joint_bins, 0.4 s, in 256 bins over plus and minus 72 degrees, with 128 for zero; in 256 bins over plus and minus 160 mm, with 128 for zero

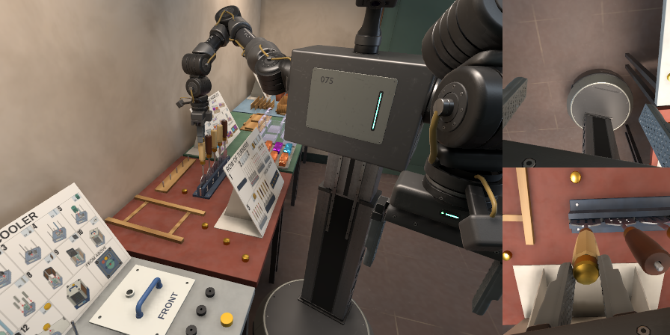R joints 56 130 -90 136 -57 -3 156, 83 -571 270, 0 0 -100, -87 -49 0, 24. L joints 129 21 -129 85 -71 38 147, 581 252 465, 0 0 -100, 0 -100 0, 110. Torso joints 837. Camera 917 219 747, -74 -48 -47, -56 83 3

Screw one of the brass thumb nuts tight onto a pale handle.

128 128 128 128 128 128 128 91 128 128 128 128 128 128 128 255 128
